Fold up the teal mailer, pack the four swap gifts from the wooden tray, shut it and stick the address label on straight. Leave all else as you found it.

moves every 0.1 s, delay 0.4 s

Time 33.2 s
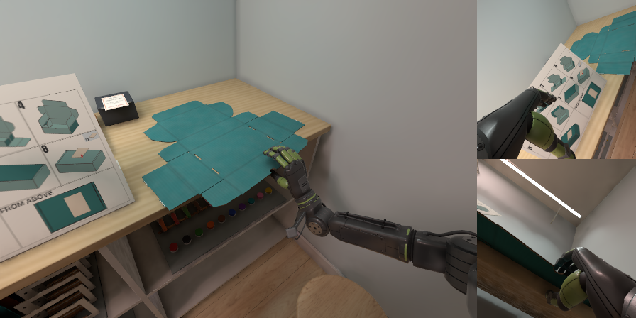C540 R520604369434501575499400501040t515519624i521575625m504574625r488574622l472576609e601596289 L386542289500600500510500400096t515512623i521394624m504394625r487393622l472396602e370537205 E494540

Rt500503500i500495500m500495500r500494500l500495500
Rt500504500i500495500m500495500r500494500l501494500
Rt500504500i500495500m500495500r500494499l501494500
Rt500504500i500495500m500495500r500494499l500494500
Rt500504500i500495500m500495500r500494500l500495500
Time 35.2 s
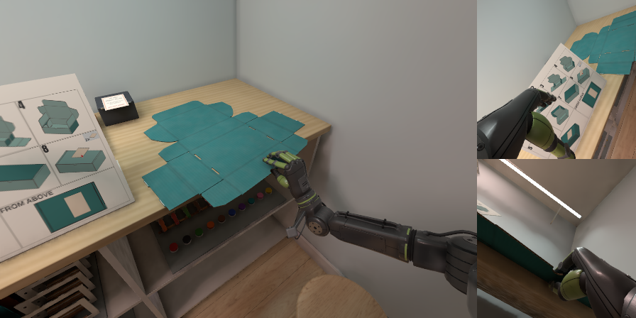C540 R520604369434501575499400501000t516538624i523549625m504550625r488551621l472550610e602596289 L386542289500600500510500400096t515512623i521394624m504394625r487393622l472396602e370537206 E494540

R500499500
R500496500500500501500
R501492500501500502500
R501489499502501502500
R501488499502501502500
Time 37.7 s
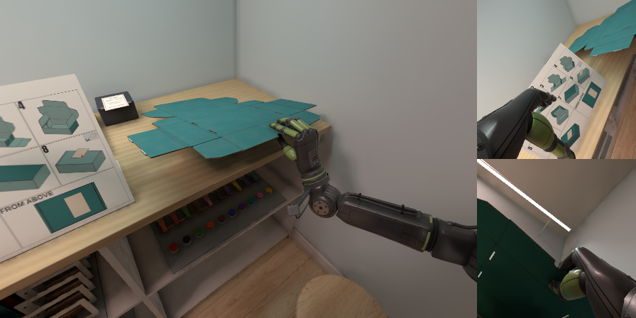C540 R521572366439484577510401487000t516538624i521551626m505550625r488550621l473549609e607590288 L386542289500600500510500400096t515512623i521394624m504394625r487393622l472396602e370537205 E494540

R500497500e500496502 L501497500
R500492500e500491502 L501492500e500493500
R501486500e500486500 L501486500e500487500
R501480500e500481500 L501480500e500481500
R501475500e501479500 L501474500e501477500
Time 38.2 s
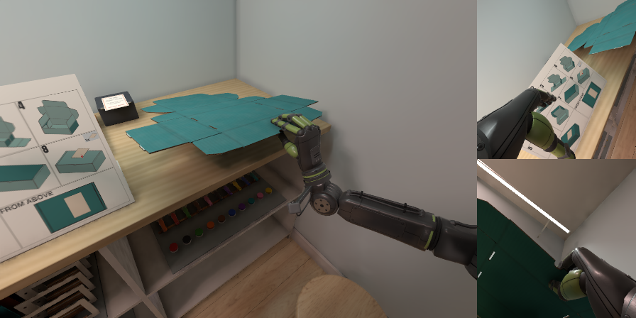C540 R521570366439483577510402486000t516538624i521551626m505550625r488549621l473549609e607589288 L386542289500600500510500400096t515512623i521394624m504394625r487393622l472396602e370537205 E494540

R501476500e501480500 L501476499e501478500
R501479500e500482500 L501479499e500481500
R501480499e500482500 L501480500e500481500
R500481499e500482500 L500481500e500482500
R501481500e499482500 L500481500e500482500
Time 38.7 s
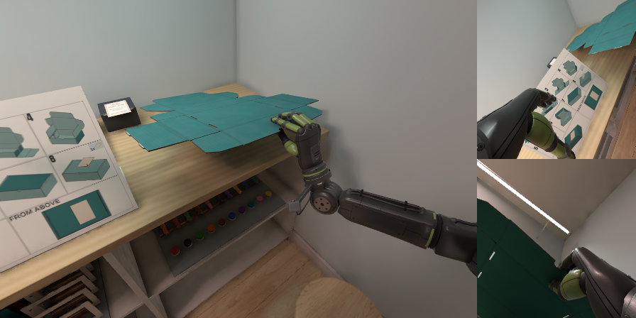C540 R521570366439483577510402486000t516538624i521551626m505550625r488549621l473549609e607587289 L386541289500600500510500400096t515512623i521394624m504394625r487393622l472396602e370535206 E494540

R501481500e499482500 L501480500e500481500
R501481500e499481500 L501480500e500481500
R500481499e499481500 L501480499e500481500
R500479499e500480500 L501479499e500480500
R501479499e500480500 L501479499e500480500
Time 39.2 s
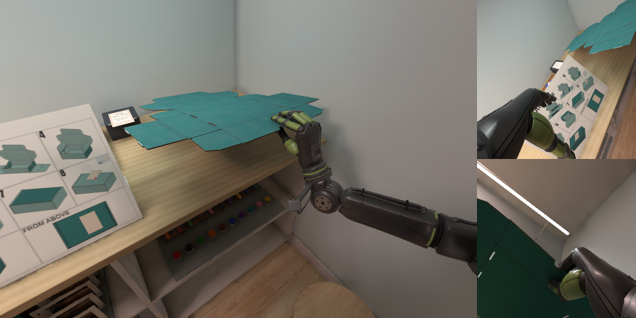C540 R521568366439483577510402486000t516538624i521551626m505550625r488549621l473549609e607587289 L386540289500600500510500400096t515512623i521394624m504394625r487393622l472396602e370534205 E494540

R501483500e499482500 L501483499e499483499
R501490500e498487500 L501490499e498490499
hold
hold
hold
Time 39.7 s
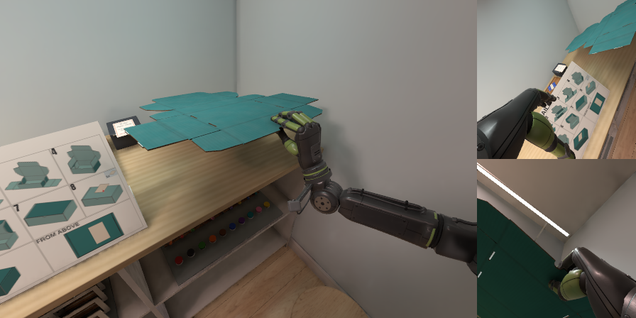C540 R521569366439483577510402486000t516538624i521551626m505550625r488549621l473549609e607587289 L386541289500600500510500400096t515512623i521394624m504394625r487393622l472396602e370534205 E494540

L501498499
R501497499t502532484i497479490l500499500
R501494499501501501500
R500488498502502502500
R499484497502502502500
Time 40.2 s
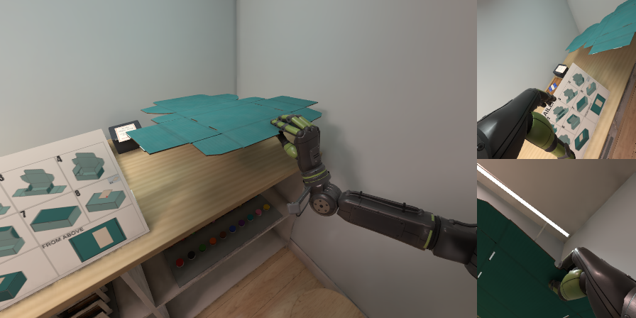C540 R521571366439483577510401486000t516538624i521551626m505550625r488549621l473549609e607589288 L386543289500600500510500400096t515512623i521394624m504394625r487393622l472396602e370537205 E494540

R498483496503503502500
R498483495503503503500
R497485495503503503500
R497487495503503503500
R497488495503503502500l501498499
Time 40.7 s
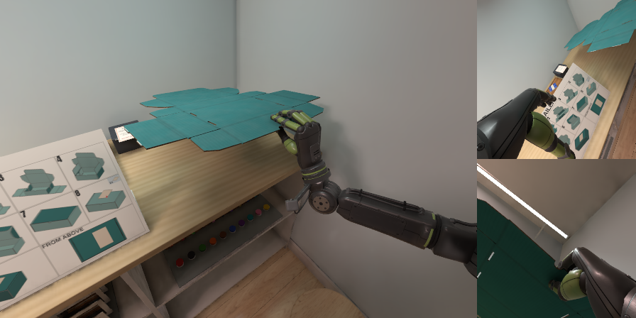C540 R521567365441481578511402485000t516538624i522551626m505550625r487550621l472549610e607588289 L386543289500600500510500400096t515512623i521394624m504394625r487393622l472396602e370537205 E494540

R496489495502504502500
R495490494502505502500
R494492492502507501500
R492493492502508501500
R491492492501508501500
